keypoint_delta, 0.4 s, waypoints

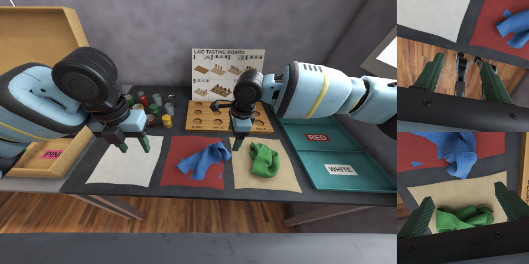R 133 393 318, 0 100 0, 1 0 100, 90. L -179 311 213, 0 100 0, 100 0 0, 55. Base. Head 0 49. Camera 1322, 0 75 66, 100 0 0

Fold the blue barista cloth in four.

R501531499501500520500500481 L500500500 B500500500
